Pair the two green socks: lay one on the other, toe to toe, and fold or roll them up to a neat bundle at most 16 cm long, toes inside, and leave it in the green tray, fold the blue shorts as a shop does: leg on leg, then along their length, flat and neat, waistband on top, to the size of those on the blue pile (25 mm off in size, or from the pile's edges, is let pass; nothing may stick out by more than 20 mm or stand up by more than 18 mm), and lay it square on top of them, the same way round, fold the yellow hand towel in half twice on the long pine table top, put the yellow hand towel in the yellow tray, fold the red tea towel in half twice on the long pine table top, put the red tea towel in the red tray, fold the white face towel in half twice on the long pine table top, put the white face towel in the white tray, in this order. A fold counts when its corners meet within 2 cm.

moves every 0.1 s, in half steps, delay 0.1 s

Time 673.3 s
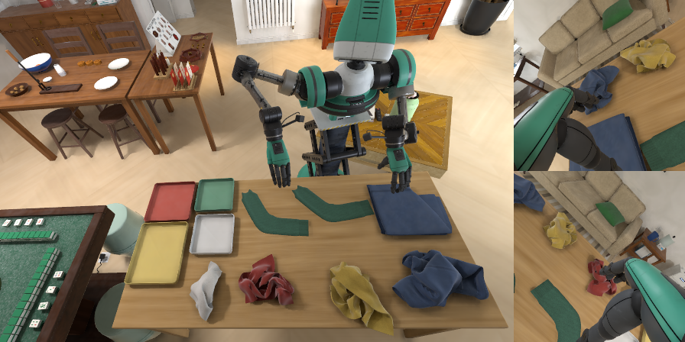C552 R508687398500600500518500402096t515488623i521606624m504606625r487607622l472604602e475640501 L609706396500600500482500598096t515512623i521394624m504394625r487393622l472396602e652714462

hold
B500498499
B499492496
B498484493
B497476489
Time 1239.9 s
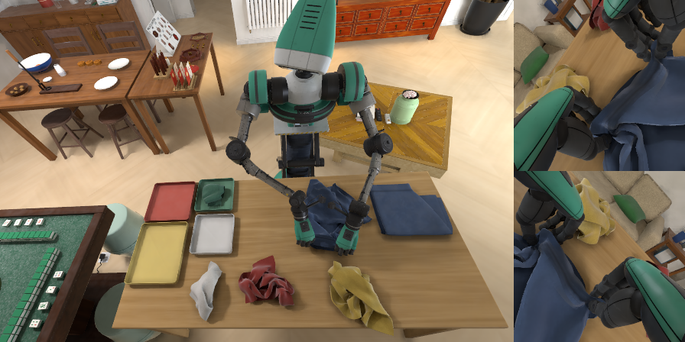C552 R531765360500600500523500403000t517539623i521554627m503548626r487547622l473549609e462701439 L566771354503600505548494587013t515467625i521438625m504441625r487447622l473444609e617713446

Lt500494500i500506500m500505500l500505500
Lt500494500i500507500m500505500l500504500
Lt500493500m500505500
L501506504t500492499i500507499m500506499
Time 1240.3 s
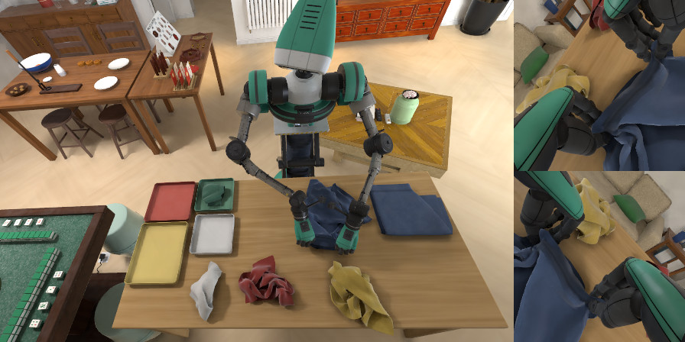C552 R531766360500600500523500403000t517539623i521554627m503548626r487547622l473549609e462701439 L566771354503600505548494587004t515463625i521443626m504446626r487453621l472450609e617713446

Lt501495498i500504498m500504499
Lt502479492i499513495m501506497
Lt504463483i499521491m501510494
Lt507454474i498527487m501513492
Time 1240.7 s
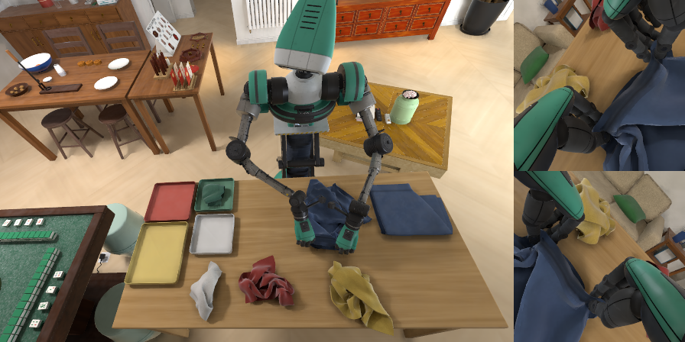C552 R531766360500600500523500403000t517539623i521554627m503548626r487547622l473549609e462701439 L566771354503600505548494587001t515463626i521445626m504448626r487453621l472451609e617713446

hold
L503504501
R500496500 L501500502500500500500m499514493
R499492503498500501500 L500494504498500501500
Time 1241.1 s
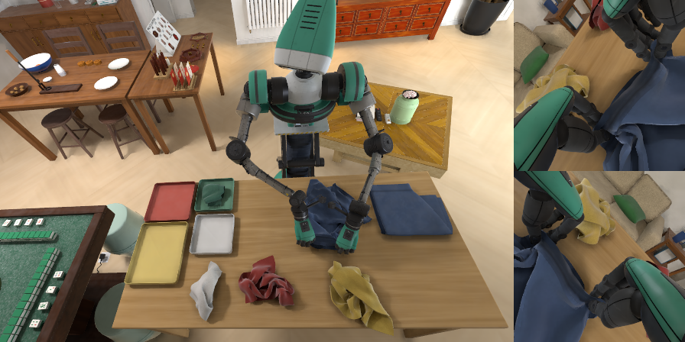C552 R531765360500600500523500403000t517539623i521554627m503548626r487547622l473549609e462701439 L566771355503600506548494587000t516461625i521446626m507447626r487453621l472451609e618713446

R500486504496500500500 L500486506495500504500
R500482506496500500500 L500476506493500505500e525496510
R501476508495500498500 L501468508491500505500m501507496
R498474507493500498500 L501462508491500505500t507462477
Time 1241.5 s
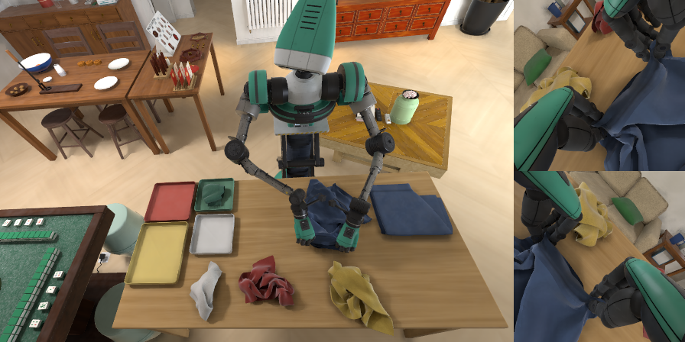C552 R531763361500600497523497403000t517539623i521554627m503548626r487547622l473549609e460701439 L566768355501600503548497588000t513456624i522444627m504455623r487453621l472451609e621713447

R498474507493500498500 L499462509491500505500
R501474508493500498500e482490503 L498462507489500506500t507462477
R499474509490500497500 L500464506489500506500
R499474509491500499500 L501464508491500505500
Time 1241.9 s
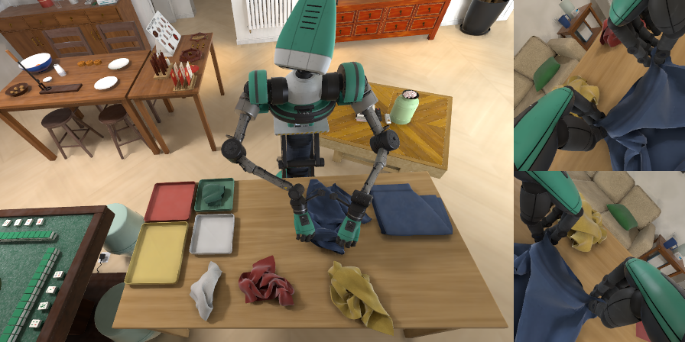C552 R531757362502600492522492403000t517539623i521554627m503548626r487547622l473549609e456699440 L566761357497600495548506587000t514455624i523444627m506455623r487453621l472451609e626713450

R498472507493500498500 L501464508491500505500
R500474506493500498500 L499466509491500505500
R500480506493500498500 L500470506491500503500
R500484504 L500478504493500503500
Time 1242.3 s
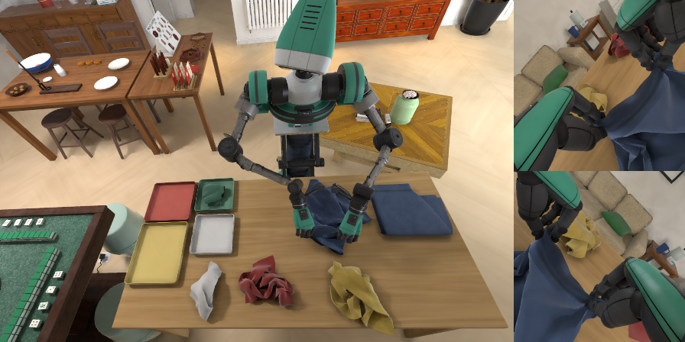C552 R531752363503599486522485404000t517539623i521554627m503548626r487547622l473549609e453699441 L566753358493599488548514587000t514455624i523444627m506455623r487453621l472451609e631712453

R501488502497500499500 L501486504
R501492502 L501492502499500503500
hold
hold
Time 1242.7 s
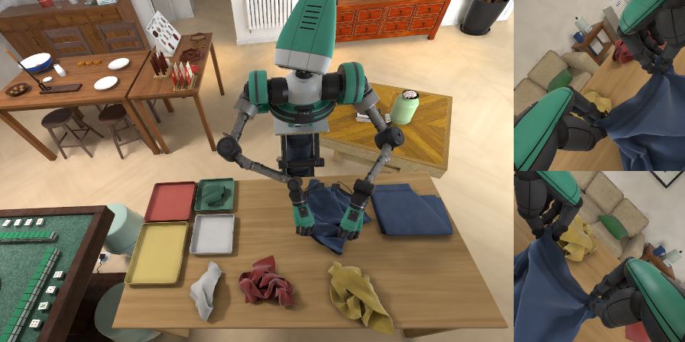C552 R531750364504599483522483404000t517539623i521554627m503548626r487547622l473549609e452698442 L566750359492598485547518586000t514455624i523444627m506455623r487453621l472451609e632712454

hold
R496498501 L497498503
R493498505 L495498504502500499500
R489496511 L490500508
R481496513503500501500 L485502510503500497500
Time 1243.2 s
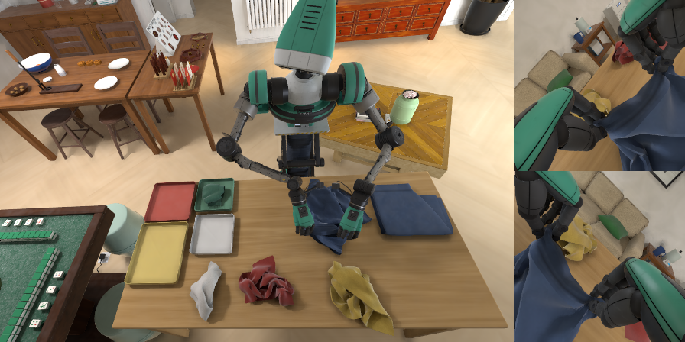C552 R531749364504599483522483404000t517539623i521554627m503548626r487547622l473549609e451698442 L566750359491599485547517586000t514455624i523444627m506455623r487453621l472451609e632712454

R477494517 L481504513505500496500
R475492518503500501500 L480502514506500498500
R477494519504500500500 L479504512506500498500
R480494516 L480506510505500496500
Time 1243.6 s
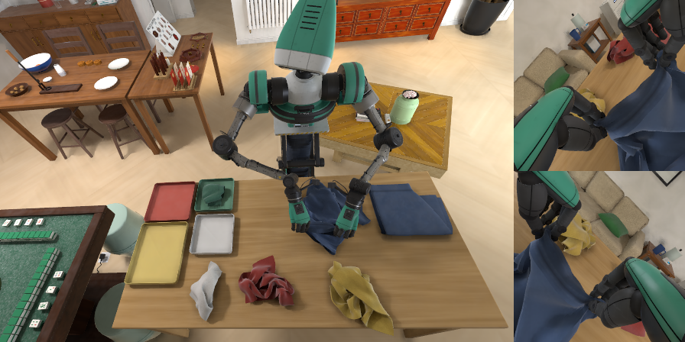C552 R526748368503599485522484404000t517539623i521554627m503548626r487547622l473549609e446697444 L562750362493599488547514587000t514455624i523444627m506455623r487453621l472451609e631713454

R485496512 L481508505505500496500
R489498506 L484508502506500498500
R493498503 L483510500506502498500
L484512497
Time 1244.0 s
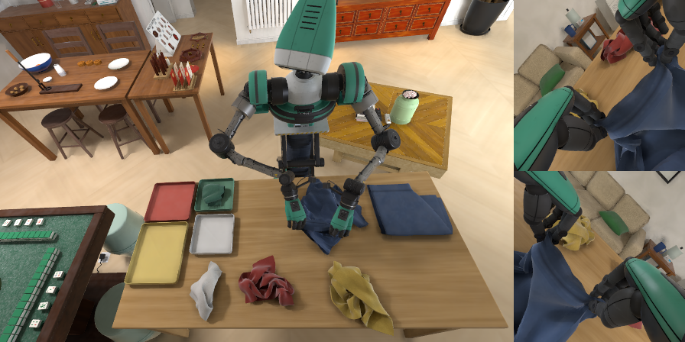C552 R523748370503599486522486404000t517539623i521554627m503548626r487547622l473549609e443697446 L558752363495600492548509587000t514455624i523444627m506455623r487453621l472451609e627714452

R498498501 L486514497503500497500
R498500501 L485516495505500496500
L485518495506502498500
R498500501 L485520493504502499500
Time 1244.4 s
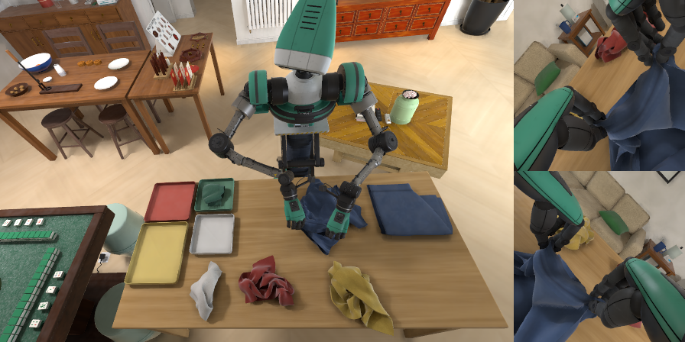C552 R523747371503599486522486404000t517539623i521554627m503548626r487547622l473549609e443697446 L555755362498600495548505587000t514455624i523444627m506455623r487453621l472451609e623714449

L488522492504502499500
L488524490503504497500
L489522489
L492518490502502499500
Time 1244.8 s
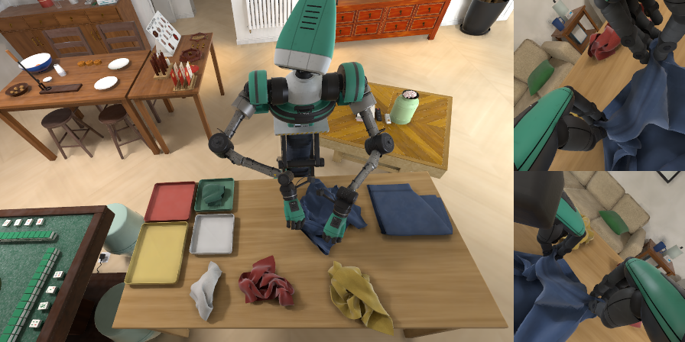C552 R522748371503599486522486404000t517539623i521554627m503548626r487547622l473549609e443697447 L552760361499600499550502586000t514455624i523444627m506455623r487453621l472451609e619714447

L497512493
L498508494
hold
hold
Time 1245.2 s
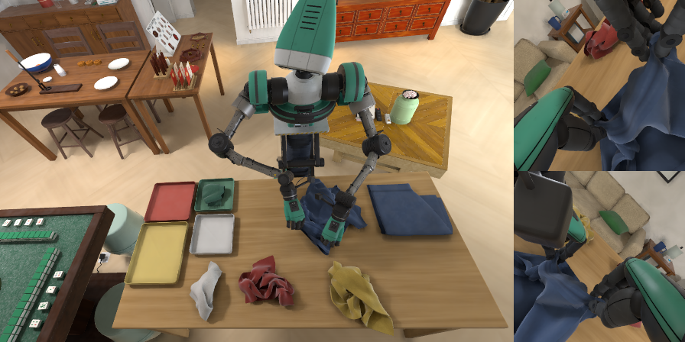C552 R522748371503599486522486404000t517539623i521554627m503548626r487547622l473549609e443697447 L551763359499600500551501586000t514455624i523444627m506455623r487453621l472451609e616714446

hold
R497500499 L500500500
R496502495 L499500498
R493504492503500501500 L499500496500498500500
R492506490e500492496 L500498494
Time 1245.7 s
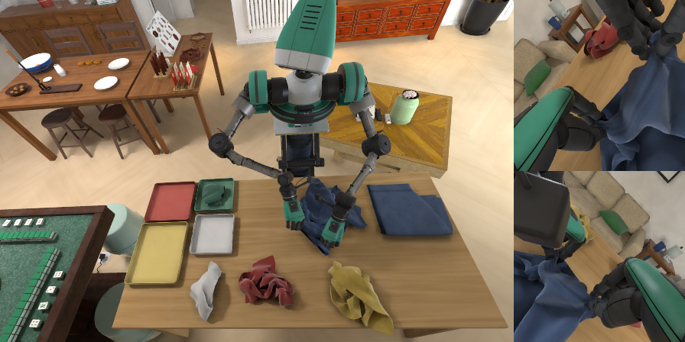C552 R522748370503599486522486404000t517539623i521554627m503548626r487547622l473549609e443697447 L551763358499600500551501586000t514455624i523444627m506455623r487453621l472451609e616714446

R489510487 L500498494500496500500
R487514483502500499500 L499498492499496498500
R487514481503500501500 L499500492499496498500
R487514483503500501500 L499500492500496500500
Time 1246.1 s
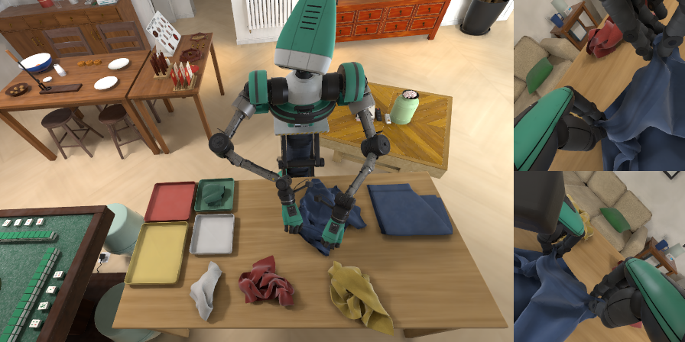C552 R520751367503599488523488403000t517539623i521554627m503548626r487547622l473549609e443696446 L551763357500600499549500587000t514455624i523444627m506455623r487453621l472451609e615714445

R488516485503500501500 L499500492500496500500
R490516485503500501500 L501498491500496500500
R490516485504500500500 L499498492500496500500
R491518486 L499498492500496500500
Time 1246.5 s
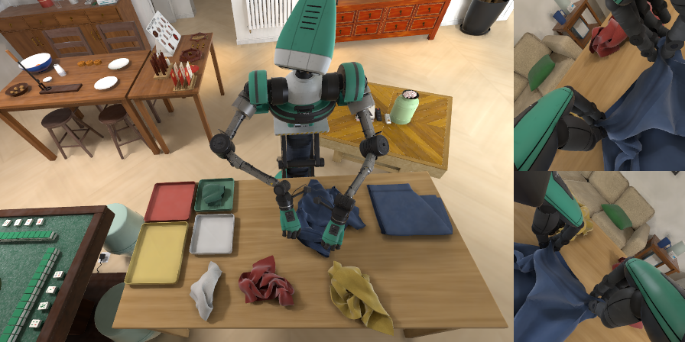C552 R517755364502600491523491403000t517539623i521554627m503548626r487547622l473549609e444697445 L551763355500600500546500589000t514455624i523444627m506455623r487453621l472451609e613713444

R491518486503500501500 L499500492500496500500
R491518488503500501500 L499500492500496500500
R492518490504500500500 L499500492500496500500
R492520490504500500500 L501504491500496500500
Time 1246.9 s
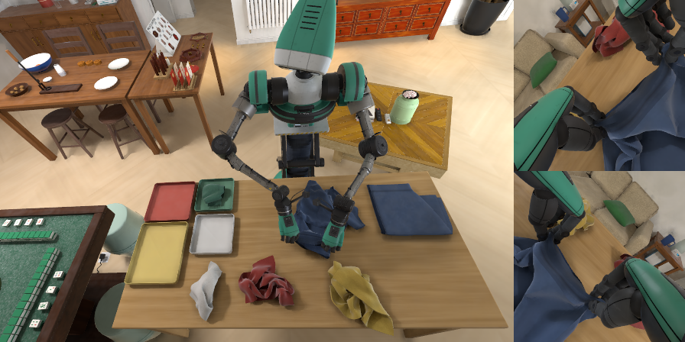C552 R515759361501600493523493403000t517539623i521554627m503548626r487547622l473549609e446697444 L550763353500600500543500590000t514455624i523444627m506455623r487453621l472451609e611713443

R494522489504500500500 L501506491500496500500
R494522489503500501500 L499508492
R493524492503500503500 L499512492500496500500
R493524492505500502500 L500512494
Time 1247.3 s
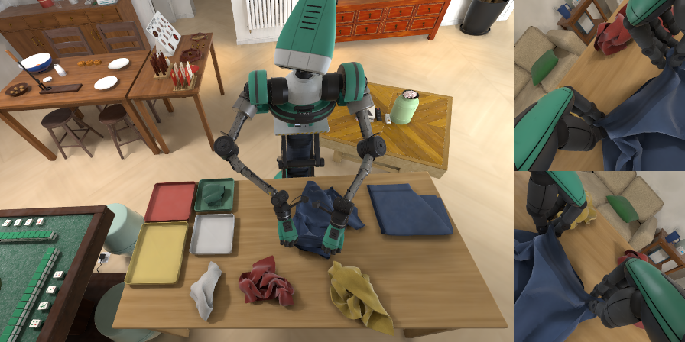C552 R514763359501600496523496403000t517539623i521554627m503548626r487547622l473549609e448698444 L550765351499600500541500591000t514455624i523444627m506455623r487453621l472451609e609713443

R493522494 L502512493499496498500
R496518495503500501500 L502510493
R497512497503500501500 L500508496
R497506497
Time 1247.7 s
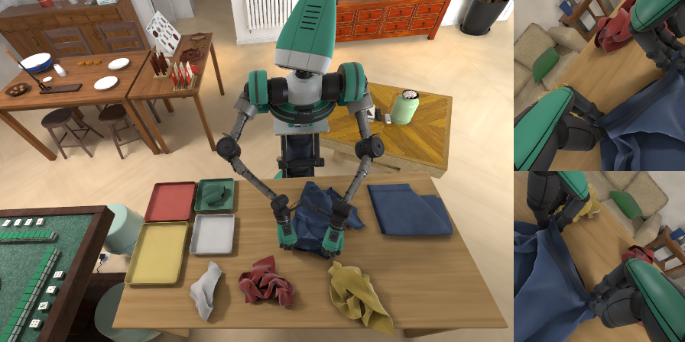C552 R513768358500600499523499403000t517539623i521554627m503548626r487547622l473549609e451700443 L550768350500600500539500592000t514455624i523444627m506455623r487453621l472451609e607713442

R497504499
hold
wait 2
Rt503533482i497476489m502491494r500503500l499502500 Lt506467481i496524489m498504497r500498501l500498501
Rt500512494i499495497m501508499r499511501l497512502 Lt503490494i498506496m498491501r499487502l498490502
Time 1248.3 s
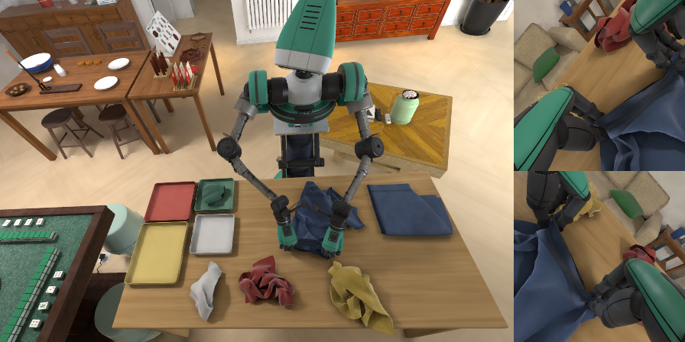C552 R513768357500600500523500403000t517539623i521554627m503548626r487547622l473549609e451700443 L550768350500600500539500592000t514455624i523444627m506455623r487453621l472451609e607713442

Rt498486501i499517500m500525501r498527501l498524501 L502500499t502517500i499486499m499476503r499478501l499478501
Rt497475501i499522499m499526500r499529500l500526500 Lt502526502i499481499m499470504r500478500l500477500
Rt498471501i499521498m499521499r501521499 Lt502533502i498480498m500476502r501486499
Rt499482500i500515498m500513498r502510498l501510499 Lt500519501i499488499r501490499l501492499
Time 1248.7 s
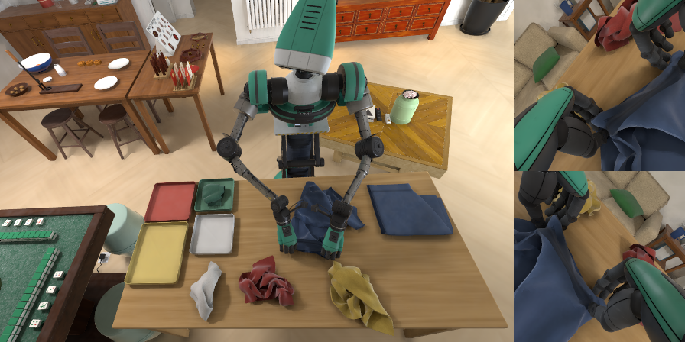C552 R513769357500600500523500403022t516530624i521567627m504568626r486570623l470570611e451700443 L550768350500600500539500592016t515466623i522434626m504435625r486434622l471432611e607713442

Rt500494500i500506499m500506499l501506499 Lt500507500i499496500r501494500l501494499
Rt500501500l501504499 Li500501500
Rr500501500 Lt500498500r500498500
Li500501500
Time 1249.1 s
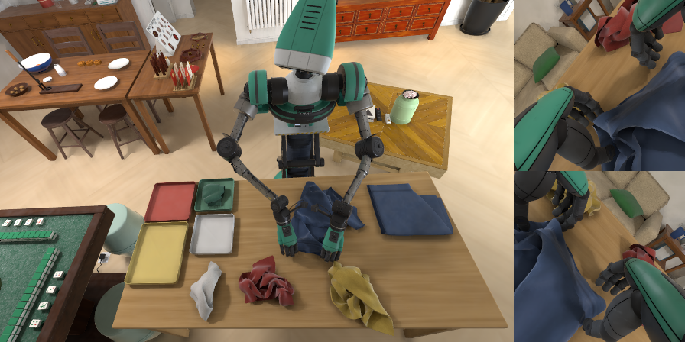C552 R513769357500600500523500403052t515513624i521580625m504580625r488579621l472581609e451700443 L550768350500600500539500592046t515484625i521423625m504424625r488424622l472422609e607713442

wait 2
R500496500 L501498502
R498494501 L501494502
R498488501e495488498 L501490502
R499482503 L500484500
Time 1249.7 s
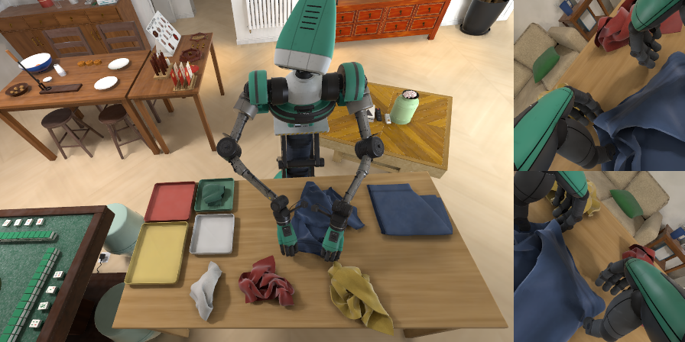C552 R513768357500600500523500403051t515514624i521580625m504580625r488580621l472582609e451700443 L550768350500600500539500592044t516483624i521424625m504424625r487423622l472421609e607713442

R498478501 L502478499
R498476501 L503476501
R498472501 L503476503
R499472503 L501476502
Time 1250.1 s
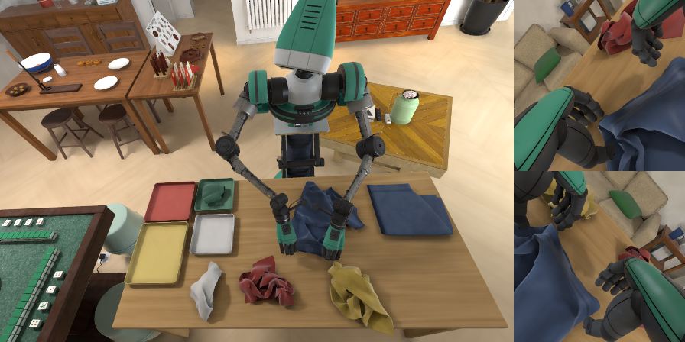C552 R512764357500600500523500403051t515514624i521580625m504580625r488580621l472582609e450697442 L551764350500600500539500592044t516483624i521424625m504424625r487423622l472421609e608712442

R499472503 L503476501e511490496
R498474501 L503476501
R498476501 L503478501
R500480500 L500482500
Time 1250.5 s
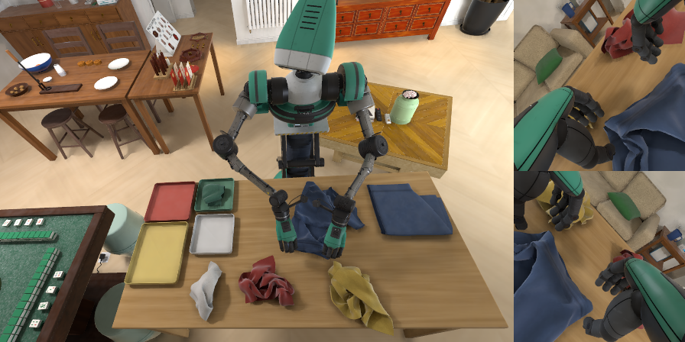C552 R512758358500600500523500403051t515514624i521580625m504580625r488580621l472582609e448695442 L551759350500600500539500592044t516483624i521424625m504424625r487423622l472421609e610710441

R500486500 L500486500
R500492500
L501496502
hold
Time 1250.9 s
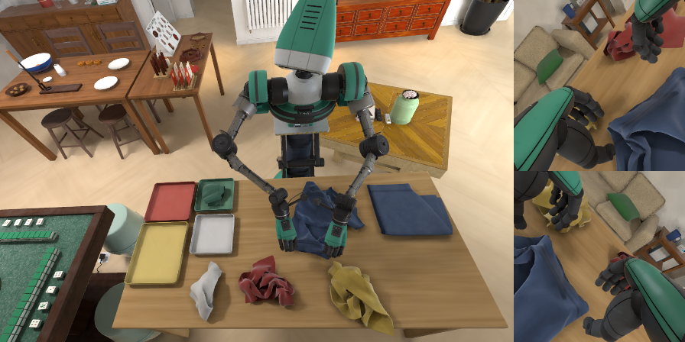C552 R512755358500600500523500403051t515514624i521580625m504580625r488580621l472582609e447694442 L551756350500600500539500592044t516483624i521424625m504424625r487423622l472421609e611710441

hold
L500500500
R501498502t500503500i500498500m500498500r500497500l500496500 Lt499498500i500502500m500502500r500502500l500502500
R499492503t500505500i500495500m500496500r500495500l500495500 L503492501498500501500t500495500i500503500m500501500
R497484503498500501500 L508484504t500498500i500502500m500501500
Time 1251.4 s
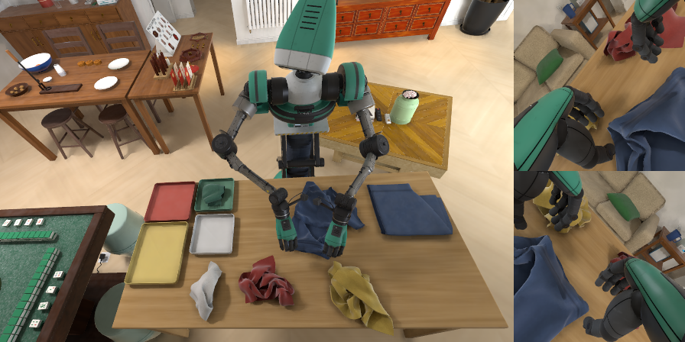C552 R512755358500600500523500403049t515515624i521579625m504579625r488579621l472580609e447694442 L551756350500600500539500592042t515482624i521425625m504425625r487424622l472422609e611710441

R496468508496500500500t500501500i500500501m500501500 L517470506497500503500
R496456512493500498500t500508499i500497500m500499500 L526460507495500504500
R496450518493500498500t500501500i500498500 L535452513493500503500
R496452523493500498500t500505499i500496499 L544454516493500503500
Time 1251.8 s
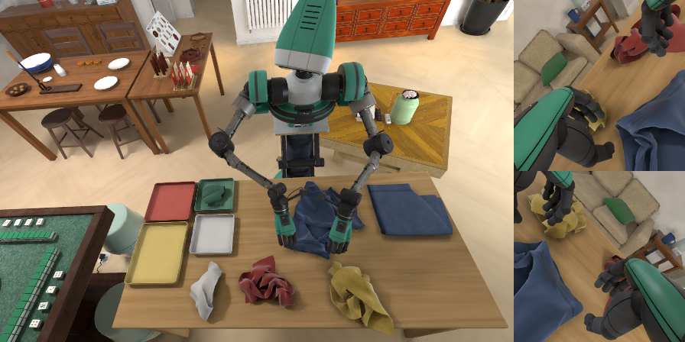C552 R511748360500600496523496403040t515521624i521575625m504577625r488575621l472577609e444693444 L555749351498600496539504592040t515480624i521426625m504425625r487425622l472423609e616709442

R497464527495500498500t501512498i500492499m500495500e473484514 L549466516494500502500
R499480532497498499500t500498501i500500501m500499501 L553482516
R502490540497496499500 L556490520498500501500
R507492547497494499500 L560492523498502501500
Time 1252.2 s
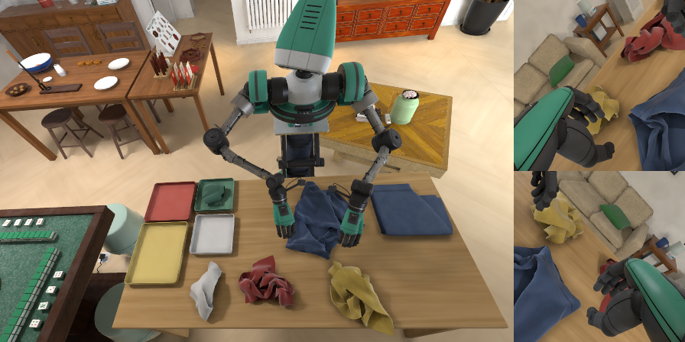C552 R511741366502600492524492403031t515526624i521571625m504574625r488575621l472577609e438690447 L566743355497600492539508592040t515480624i521426625m504425625r487425622l472423609e626709447

R512492555497492499500i500502500 L561492526498504501500
R517494562500488500500t500498500 L564494527498504501500
R519496568500486500500 L569496530e556484541
R520498571500486500500 L569498530501504502500
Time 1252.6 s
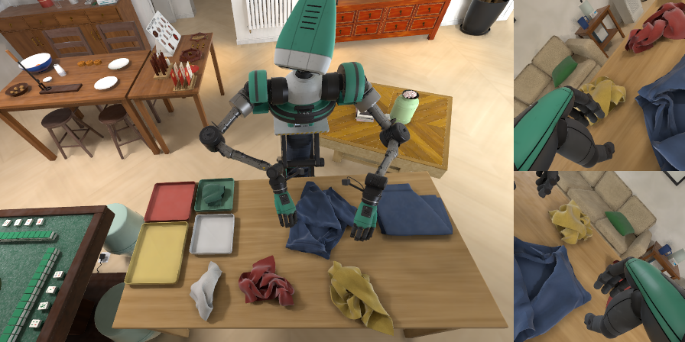C552 R514740378503600490530490405040t515520625i521574626m504574626r488575621l472577609e433690451 L579741360496599491541510591040t515480624i521426625m504425625r487425622l472423609e637708455

R520498570500486500500 L562498528
R519500561500488500500e484494514 L552498525500504500500
R512500544502492499500 L537498518
R510500526502494499500 L523500511
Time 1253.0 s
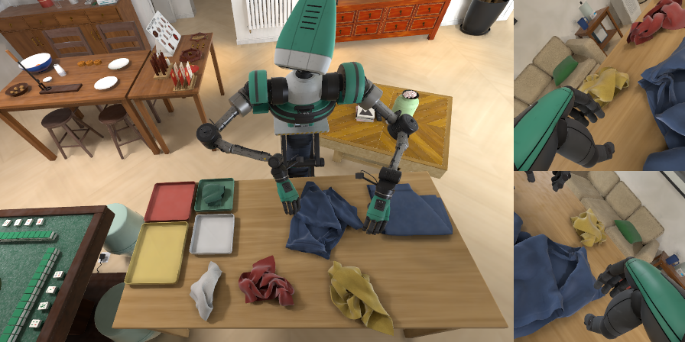C552 R518740392504599490539489409040t515519625i521574626m504574626r488575621l472577609e429690456 L592741366496599490543511590040t515480624i521426625m504425625r487425622l472423609e647704463

R504500511
L503500501
R500500500500500500500
hold
R500498500
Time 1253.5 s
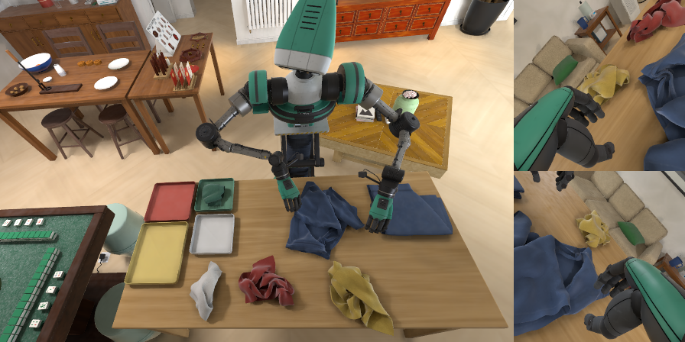C552 R519740394504599490541490409040t515519625i521574626m504574626r488575621l472577609e429689456 L594741367495599490543511590040t515480624i521426625m504425625r487425622l472423609e649703465

B499500500
B491501500
L500498500 B476503499
B461505499
B452506499
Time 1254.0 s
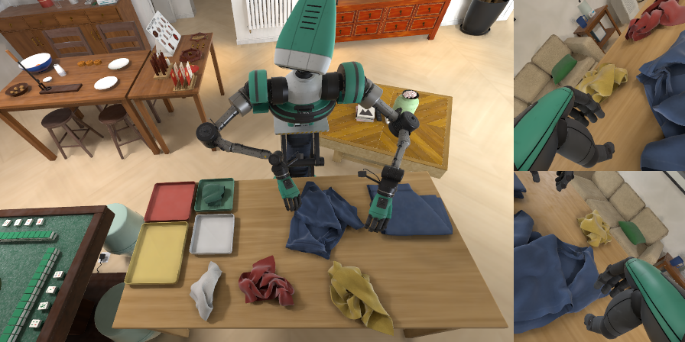C552 R519741396504600491540490409040t515519625i521574626m504574626r488575621l472577609e429689461 L594742369496600492543510590040t515480624i521426625m504425625r487425622l472423609e650703470

B451506499
B458505499
B472503500
B488501500
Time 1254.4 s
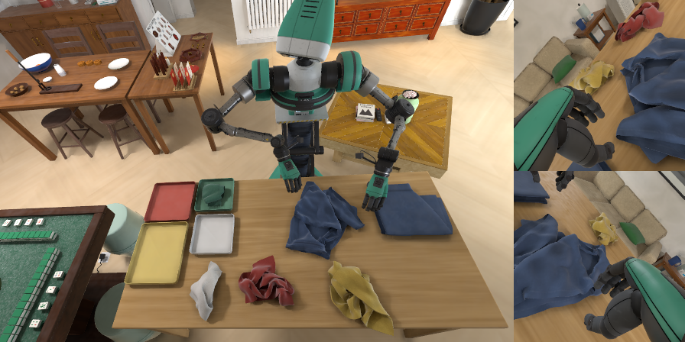C552 R522739419504599490540489409040t515519625i521574626m504574626r488575621l472577609e432689481 L597740392495599490543511589040t515480624i521426625m504425625r487425622l472423609e652703489

hold
hold
hold
hold
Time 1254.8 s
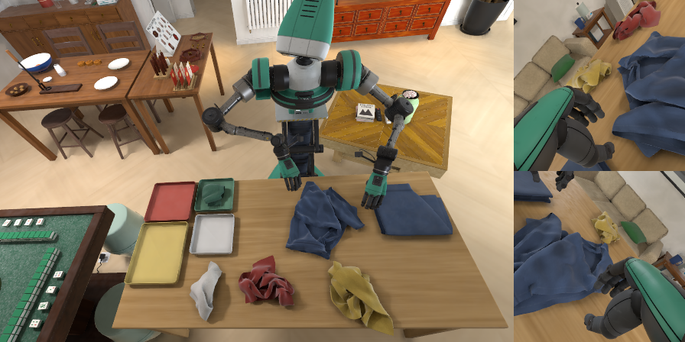C552 R522740420504599491540490409040t515519625i521574626m504574626r488575621l472577609e432689484 L597741393496599491543510590040t515480624i521426625m504425625r487425622l472423609e652703492

hold
hold
hold
R508502499500502500500t500502500i500498500m500499500r500498500l500498500 L499502496500502500500
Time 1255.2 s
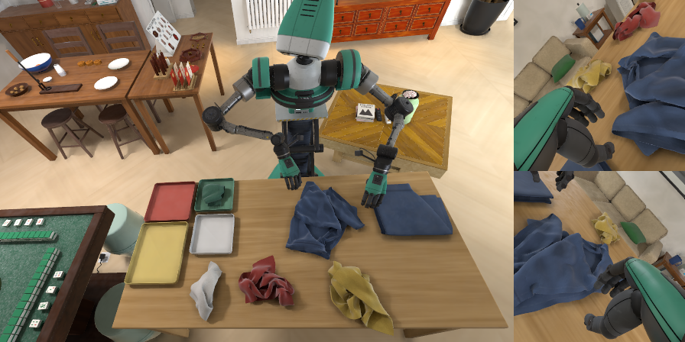C552 R522739421504599490540489409040t515519625i521574626m504574626r488575621l472577609e432689484 L597741394495599490543511589040t515480624i521426625m504425625r487425622l472423609e652703492

R521504505500506500500t500506499i500496499m500498499 L499504496502506499500
R540510509503512501500t500502500i500498500m500498500 L498508490502512499500
R559514510504518500500 L498512484501518497500
R577520512504524500500i500501500 L499518479503524497500
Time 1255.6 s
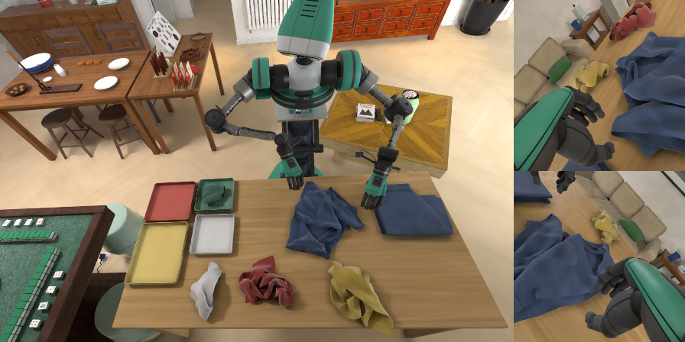C552 R526741422503600491536490407035t515523624i521571625m504573625r488573621l472575609e436692481 L596742392495600492547510588040t515480624i521426625m504425625r487425622l472423609e651704490

R587522515504526500500e591536447 L498520477505526496500
R587524515505526502500e597532451 L496522478505526496500
R583524512505526502500e599530461 L495522481503526497500
R578524514504524500500e596528473 L495522481503524497500
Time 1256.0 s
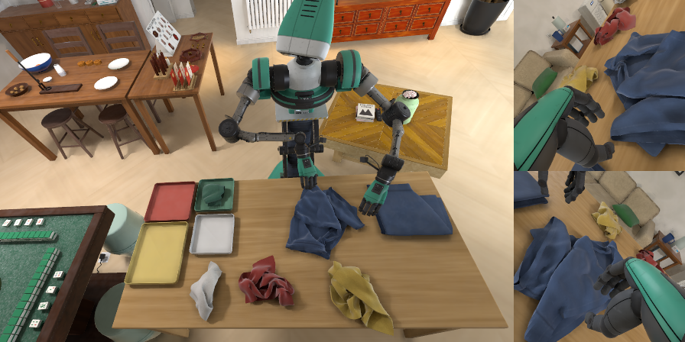C552 R543745424502600494518494402036t515521625i521572625m504572626r488573621l472575609e454699470 L596746388497600495563505578040t515480624i521426625m504425625r487425622l472423609e646704485

R573524513504522500500e589524482 L496522482503522497500
R565524514504520500500 L496522484504520499500
R558524512503518501500 L499524485502518499500
R550526509503516501500 L500524487501516497500
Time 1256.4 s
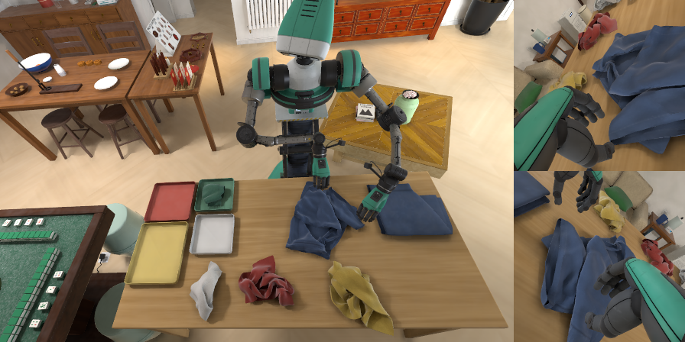C552 R559751427500600498502498400036t515521625i521572625m504572626r488573621l472575609e473705466 L595751384498600499575502566040t515480624i521426625m504425625r487425622l472423609e640705478

R543526505502512499500 L498522488501514497500
R532526505502510499500 L497522491502510499500
R523524504500508500500 L498526494501506497500
R514524503 L499524498499504498500
